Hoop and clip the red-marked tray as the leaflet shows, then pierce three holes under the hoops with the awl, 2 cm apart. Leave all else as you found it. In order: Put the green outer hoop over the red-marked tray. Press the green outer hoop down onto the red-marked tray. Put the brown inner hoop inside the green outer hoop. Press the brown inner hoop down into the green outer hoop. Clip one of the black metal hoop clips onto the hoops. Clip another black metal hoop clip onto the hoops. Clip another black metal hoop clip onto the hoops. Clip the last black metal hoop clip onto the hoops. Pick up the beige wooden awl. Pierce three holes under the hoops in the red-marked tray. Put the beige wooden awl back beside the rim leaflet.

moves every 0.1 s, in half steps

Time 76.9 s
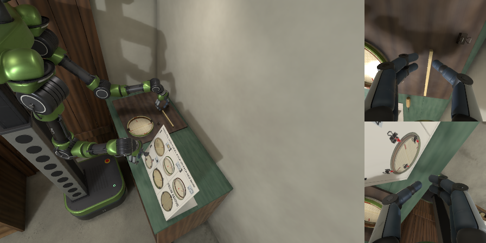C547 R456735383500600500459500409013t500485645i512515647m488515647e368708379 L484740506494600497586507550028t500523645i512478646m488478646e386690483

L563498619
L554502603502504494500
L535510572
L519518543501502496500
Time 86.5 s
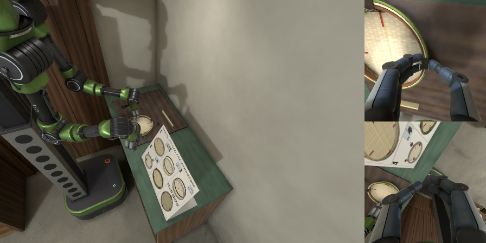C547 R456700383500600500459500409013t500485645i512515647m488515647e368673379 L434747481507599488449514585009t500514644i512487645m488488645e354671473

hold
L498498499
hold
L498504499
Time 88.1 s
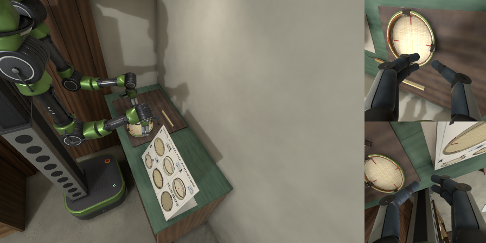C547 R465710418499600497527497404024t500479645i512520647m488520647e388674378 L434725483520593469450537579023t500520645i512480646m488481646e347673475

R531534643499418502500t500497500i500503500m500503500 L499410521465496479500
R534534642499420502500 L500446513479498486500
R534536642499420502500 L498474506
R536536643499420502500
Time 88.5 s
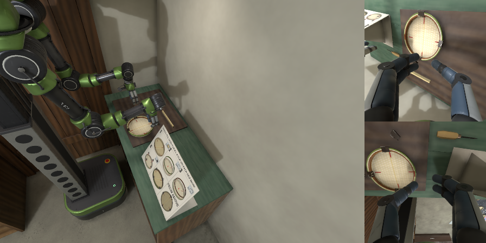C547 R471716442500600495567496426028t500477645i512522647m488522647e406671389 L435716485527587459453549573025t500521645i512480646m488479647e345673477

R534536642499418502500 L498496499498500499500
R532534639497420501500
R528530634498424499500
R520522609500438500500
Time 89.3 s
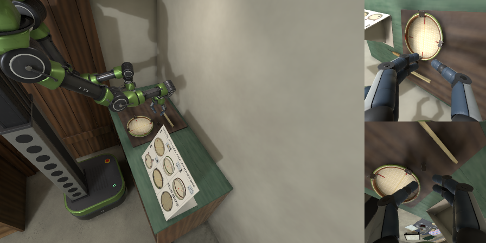C547 R479724472502600493597496477028t500477645i512522647m488522647e430651417 L435715486527587458453550573025t500521645i512480646m488479647e344673477

hold
L499500497
hold
hold
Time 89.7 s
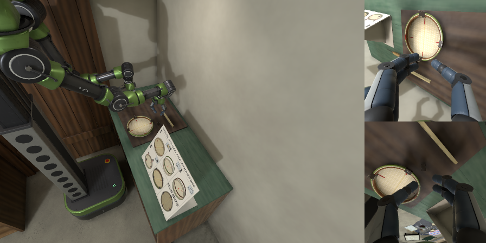C547 R479724473503600493597496478028t500477645i512522647m488522647e430651417 L435715485527587458453550573025t500521645i512480646m488479647e344673477

R499498497
L499500497
R498498495
hold
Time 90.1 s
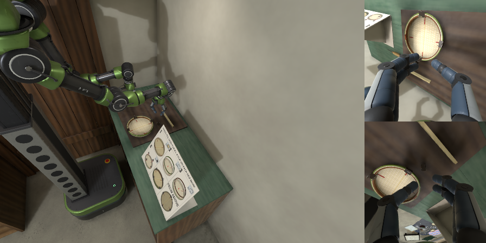C547 R479724472503600493597496477028t500477645i512522647m488522647e430651417 L435716485527587458453550573025t500521645i512480646m488479647e344673477

R499498497
hold
hold
hold
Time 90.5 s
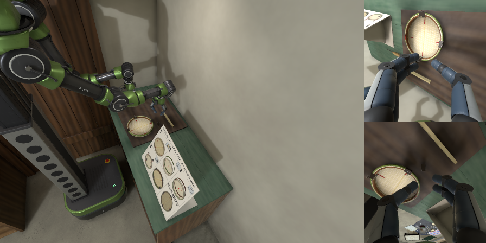C547 R479724472503600493597496477028t500477645i512522647m488522647e430651417 L435716485527587458453550573025t500521645i512480646m488479647e344673477

R498502499 L499502497
R498514499e502514501 L499514497e506516502
R497532497e502534501 L499534497e506534502
R497552497e502548501 L498552499e504550501
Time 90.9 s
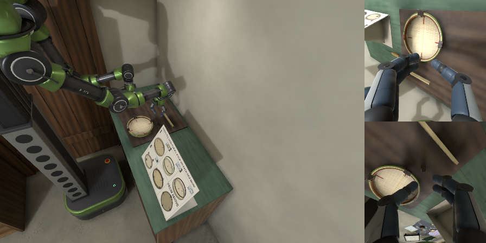C547 R479727472503600493597496477028t500477645i512522647m488522647e430653417 L435719485527587458453550573025t500521645i512480646m488479647e344675477

R499564497e504550501 L500564500e504554501
R500566500e505550504 L500566500e502554501
R498560499e504552501 L498560499e502556501
R498556499e502554501 L498556499e502556501
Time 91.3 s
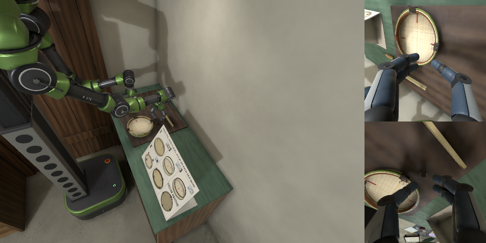C547 R479738472503600493597496477028t500477645i512522647m488522647e430662417 L435730485527587458453550573025t500521645i512480646m488479647e344685477

R496548499e500556500 L496548499e504556501
R496536499e500552500 L498536499e506550502
hold
hold
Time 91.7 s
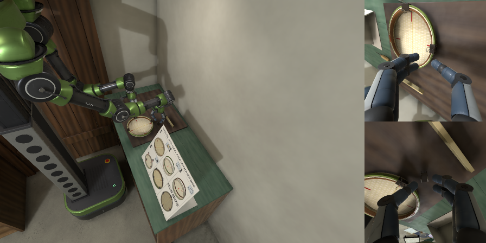C547 R479744472503600493597496477028t500477645i512522647m488522647e430671417 L435735485527587458453550573025t500521645i512480646m488479647e345693477

hold
hold
R499518497500502500500
R499534497500506500500
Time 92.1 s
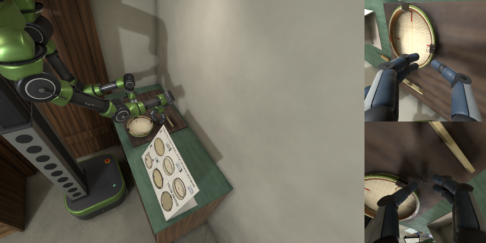C547 R479745472503600493597496477028t500477645i512522647m488522647e430671417 L435735485527587458453550573025t500521645i512480646m488479647e345693477

R498548495
R497546497t500504500i500495500m500496500
R497536497t500510500i500494500m500495500
R496520499t500504500m500495500
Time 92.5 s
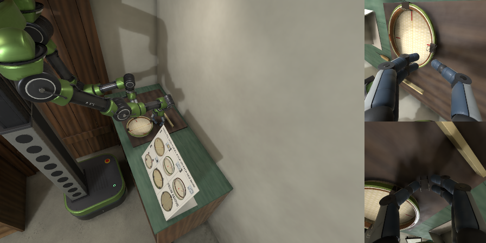C547 R479752472502600493597496475019t500482645i512518647m488519647e431670418 L435736485527587458453550573025t500521645i512480646m488479647e345693477

Rt500505500i500494500m500495500
R499502497t500503500i500495500m500495500
R499502497t500503499i500497499m500497499
R499498497t500516493i500487494m500488495
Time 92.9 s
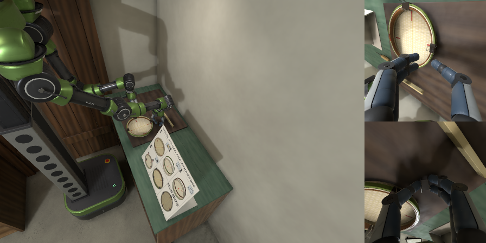C547 R479752472502600493597496475014t500484645i512515647m488515647e432669418 L435736485527587458453550573025t500521645i512480646m488479647e345693477

R499476497t500527486i500479490m500480491
R497448497501502498500t500525487
R486428486501512496500t500517492i500485494m500485494
R468428465499528496500t500517492
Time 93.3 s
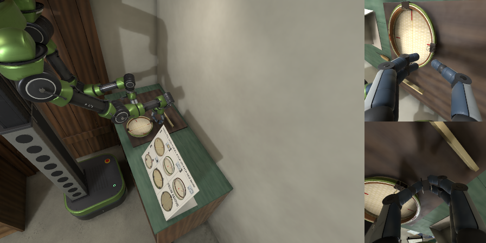C547 R478745471503600494596495472010t500487644i512514646m488514646e429673416 L435736485527587458453550573025t500521645i512480646m488479647e345693477

R441448434496552492500t500520490i500482492m500483492
R419470407495574492500t500523488i500479491m500480491
R403490392493588491500 L499500497
R400500389493592491500i500479490
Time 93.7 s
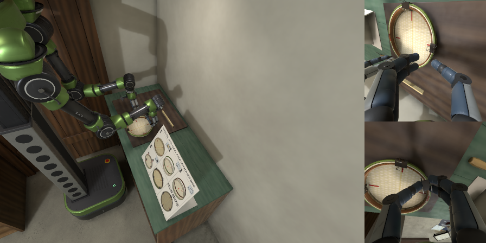C547 R466740457505599489577489437009t500487644i512514646m488514646e412687400 L435736485527587458453550573025t500521645i512480646m488479647e345693477

R417514412494574494500
R443526439495550496500
R471526468497528497500
R486518484t500518492i500483493m500484493
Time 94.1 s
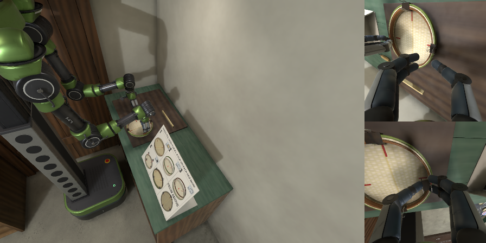C547 R457744447504599485555486418009t500487644i512514646m488514646e397693388 L435736485527587458453550573025t500521645i512480646m488479647e345693477

Rt500515493i500486494m500486494
hold
R496500499 L496498499
hold
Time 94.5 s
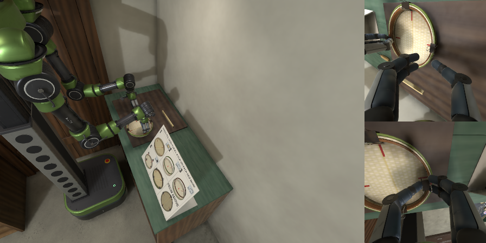C547 R456744447504599485554485417010t500487644i512514646m488514646e396693387 L435736485527587458453550573025t500521645i512480646m488479647e345693477

hold
hold
R500500487500502500500
R504502478500504500500
R503504474
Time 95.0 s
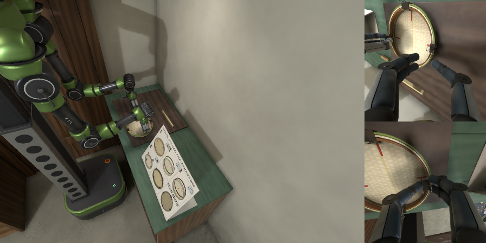C547 R457744445504599485553485417010t500487644i512514646m488514646e395693386 L435736485527587458453550573025t500521645i512480646m488479647e345693477

R502506482
R502508490
R502510494
R501514498
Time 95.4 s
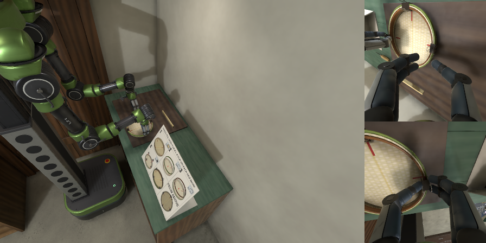C547 R457746443504599485553485416010t500487644i512514646m488514646e395693386 L435736485527587458453550573025t500521645i512480646m488479647e345693477

R499518497
R498520499
R496522499
R498520499
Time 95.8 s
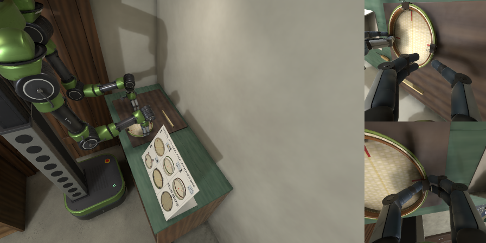C547 R457749443504599485553485416010t500487644i512514646m488514646e395693386 L435736485527587458453550573025t500521645i512480646m488479647e345693477

R498518499
Rt500516493i500483493m500483493
R498510499t500520491i500479491m500480492
R498500499t500524487i500476488m500476489
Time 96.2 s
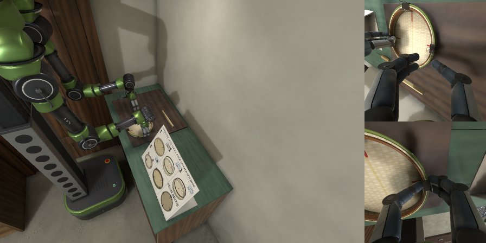C547 R457750443504599485553485416009t500488643i512514646m488515646e395693386 L435736485527587458453550573025t500521645i512480646m488479647e345693477

R498488499t500525486i500474487m500475488
R498484499
R498484499i500475488
R496488499t500521490i500479490m500480491
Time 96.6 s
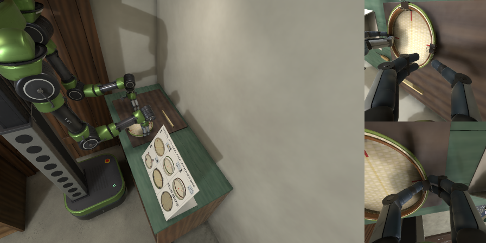C547 R458748443504599485553485416009t500488643i512514646m488514646e395693386 L435736485527587458453550573025t500521645i512480646m488479647e345693477

R496492499t500517493i500482493m500483493
hold
hold
Ri500484493m500484493
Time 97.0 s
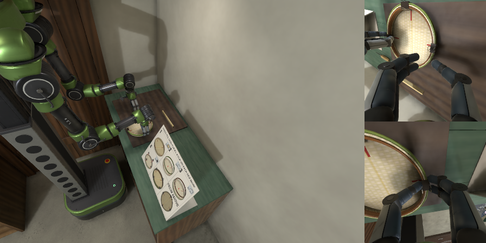C547 R457748443504599485553485416010t500487644i512513646m488514646e395693386 L435736485527587458453550573025t500521645i512480646m488479647e345693477

Rt500517492m500485494
Rt500516493i500485494m500486494
Ri500486494
R498502499t500515494
R498508499m500487495
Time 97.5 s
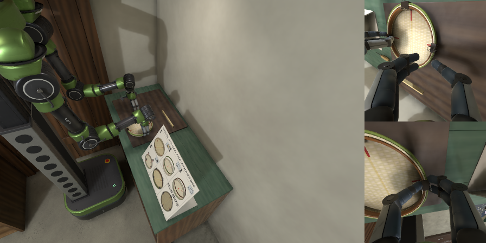C547 R457748443504599485553485416010t500486644i512513646m488514646e395693386 L435736485527587458453550573025t500521645i512480646m488479647e345693477

R498510499t500508497i500493497m500493497
R498508499t500500499i500499500m500499500
R498506499t500499500i500501500m500501500 L506498494502506501500t500501500i500499501
Rt500497500i500502500m500502500 L521494482504516501500
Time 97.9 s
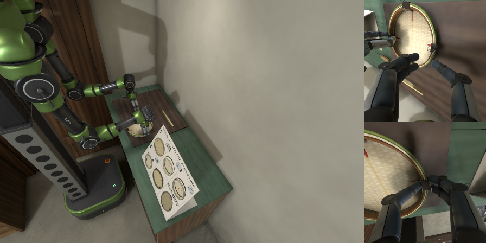C547 R457749443504599485553485416013t500485644i512515647m488515646e395693386 L435736485526587458454549574025t500522645i512479647m488479647e345693477

R499486497t500497500i500504500m500504500 L549488465510532502500t500503500i500498500m500498499
R501458498t500497500 L581480442517552500500t500502500i500498500m500498500
R499438485502504501500m500502500 L604474423522568497500t500503500i500497500m500496500
R499430461502510501500t500498500i500502500 L619470411525578494500m500497500
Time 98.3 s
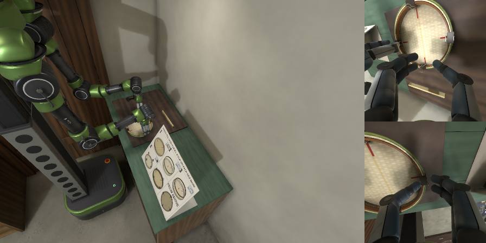C547 R458743442504599485552486416020t500482644i512518647m488519646e395693385 L448733475514591460478542588030t500524646i512477647m488477647e357691476

R498434425502518501500i500502500m500501500 L623470406526582492500t500503500i500496500m500496500
R498438389502526501500t500498501 L625468403526584488500i500497500
R497442363502532501500t500498501 L623468402524584485500t500503500i500496500m500497500
R499444349504534501500i500501500m500501500 L622470404521584482500
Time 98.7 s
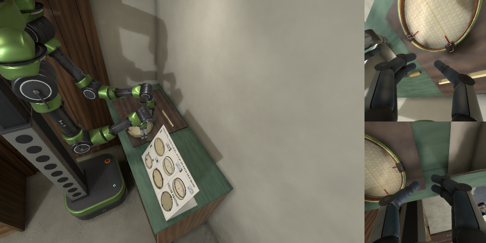C547 R458733424501599487539488409023t500479645i512520647m488519646e389694380 L469728460502595470524529593037t500527646i512473647m488473647e376683470

R500444347503536497500 L621472406518582479500t500502500
R502446348501536492500t500499500 L621472408517582476500
R503450350499536485500 L620472409513582475500
R507452352500536481500 L617470411510582474500
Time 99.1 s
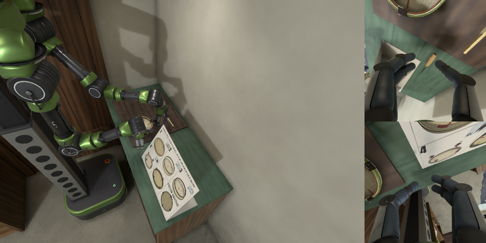C547 R458724399504599489519489403024t500479645i512520647m488520646e380695376 L489724444501598478567515572039t500529646i512472647m488473647e390672462

R508454354502536477500 L603472420507572475500
R512458355503536475500 L581478440503556480500
R516462357500536477500 L553486460501538485500
R521466359499536480500 L528492482
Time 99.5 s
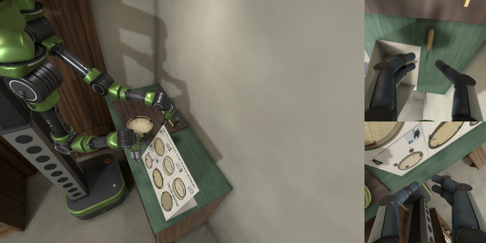C547 R461718375514598490498490401025t500478645i512520647m488520646e374694378 L502721434504598480587506548039t500529646i512472647m488473647e400661457

R524468362498536482500 L508496495
R529472362499536485500
R533474363502536488500
R536478364505534491500
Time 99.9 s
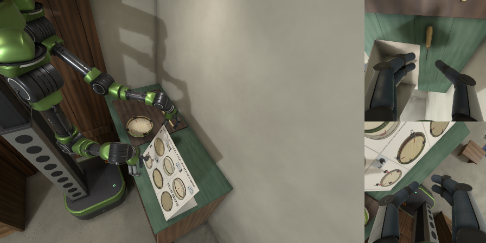C547 R466713353520597488477492403025t500478645i512520647m488520646e380695378 L503721434505598479588505546039t500529646i512472647m488473647e401660457

R542482366506534496500
R546484368506536502500
R551486370507536509500 L497498501
R555488373512536513500
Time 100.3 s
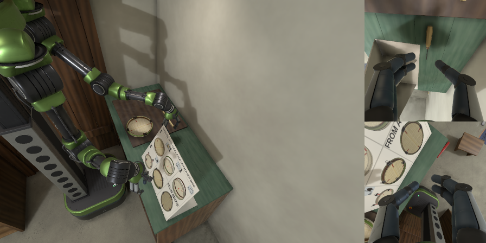C547 R474711331515598489458496409025t500478645i512520647m488520646e393694369 L503721434505598479588505547039t500529646i512472647m488473647e400660457

R558490374517536517500
R559490377517536523500
R561492378515536523500
R560492381512536515500
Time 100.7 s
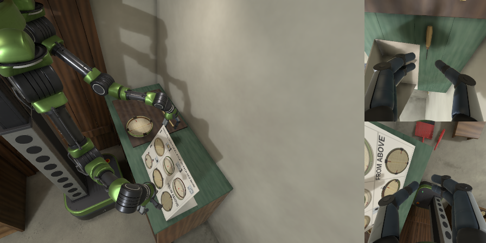C547 R484710310501600497441499419025t500478645i512520647m488520646e410687353 L503721434505598479588505547039t500529646i512472647m488473647e400660457

R553494396509532505500
R540496419504524499500
R525498448501516498500
R511498474
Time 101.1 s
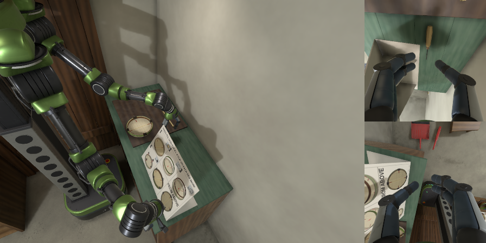C547 R491710297500600501430500428025t500478645i512520647m488520646e419680342 L503721434505598479588505547039t500529646i512472647m488473647e400661457

hold
hold
hold
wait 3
L495496502
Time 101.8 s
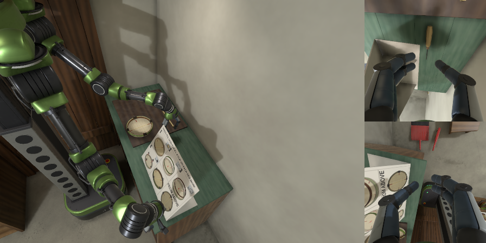C547 R491710297500600500430500429025t500478645i512520647m488520646e419680341 L503721434505598479588505547039t500529646i512472647m488473647e400660457

R497498503
hold
hold
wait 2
R497506501e501508498 L497506501e503504499
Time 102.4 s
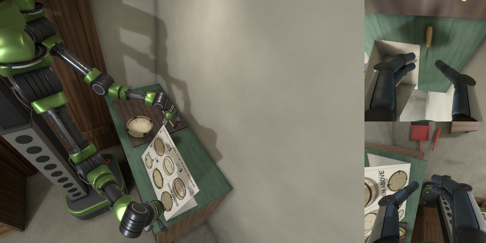C547 R491710297500600500430500429025t500478645i512520647m488520646e419680342 L503721434505598479588505547039t500529646i512472647m488473647e400661457

R496520501e501522498 L497520501e503520499
R496540501e500540500 L497540501e503538499
R497556501e500552500 L497556501e503548499
R497568501e499558502 L497568501e503552499
